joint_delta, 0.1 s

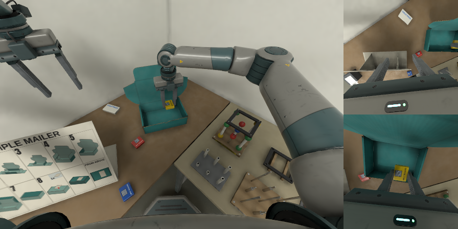R joints 90 15 -92 91 -90 88 -120, 611 -4 143, -1 0 -100, 26 -96 0, 47. L joints 118 63 -94 116 -69 103 -102, 488 359 352, 0 0 -100, 40 -92 0, 84. Torso joints 754. Base. Head -2 50. Camera 133 -1 625, 64 -2 -77, -4 -100 0

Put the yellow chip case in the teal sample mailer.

R472496486420474475437495
